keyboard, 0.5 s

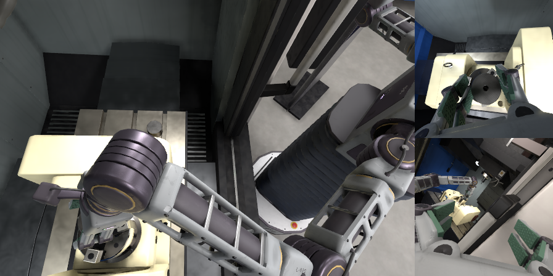R 488 239 606, -86 7 -51, -50 -38 78, 112. L -175 464 38, -47 86 -17, -34 0 94, 58. Camera 865, 9 90 42, 100 -10 0

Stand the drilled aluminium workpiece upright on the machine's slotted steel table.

L> d33 r8 w105 e8 x10
